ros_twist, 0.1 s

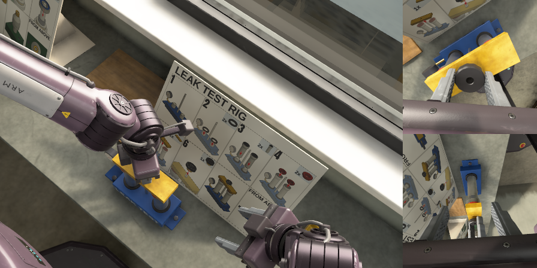R 398 -282 267, 1 59 -81, -100 2 0, 64. L 395 -54 203, 0 0 -100, -60 -80 0, 43. Base. Camera 196 -275 970, 40 21 -89, 61 -79 10

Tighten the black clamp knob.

right_twist: {linear: {x: 0.000, y: 0.000, z: 0.000}, angular: {x: 0.00, y: 0.00, z: 0.00}}
right_gripper: {position: 0.064}
left_twist: {linear: {x: 0.000, y: 0.000, z: 0.000}, angular: {x: 0.00, y: 0.01, z: -0.29}}
left_gripper: {position: 0.033}
cmd_vel: {linear: {x: 0.000, y: 0.000}, angular: {z: 0.00}}
